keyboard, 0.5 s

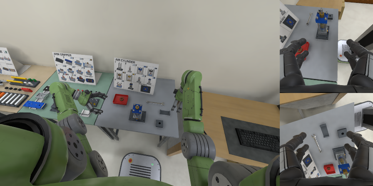R 260 625 361, 0 100 0, -39 0 -92, 99, tips 18 -57 147, 18 58 147, -18 58 147, -18 -58 147. L -257 613 347, 79 61 -5, -6 0 -100, 100, tips 19 58 147, 18 -58 147, -18 -58 147, -18 58 147. Base. Camera 842, 0 81 59, 100 0 0

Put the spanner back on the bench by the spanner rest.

R> d2 r2 s3 e1
